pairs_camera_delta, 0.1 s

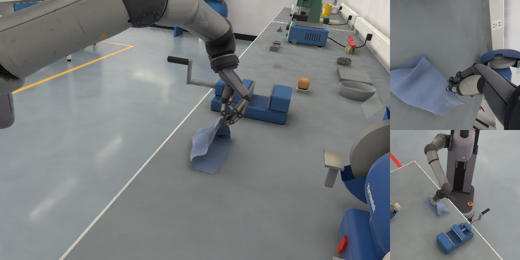R 72 -24 761, -39 91 15, 90 41 -12, 0, tips 13 35 105, 21 42 105, 5 44 108, -8 36 47. Camera 1197, 8 -89 -45

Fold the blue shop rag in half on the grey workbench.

position x=-3 y=+27 z=+7 rotation rx=+1.6 ry=+0.2 rz=+3.0 thumb thumb_x=+1 thumb_y=+15 thumb_z=-6 index index_x=-3 index_y=-8 index_z=-3 middle middle_x=+0 middle_y=-11 middle_z=-6 ring ring_x=+0 ring_y=+0 ring_z=+0
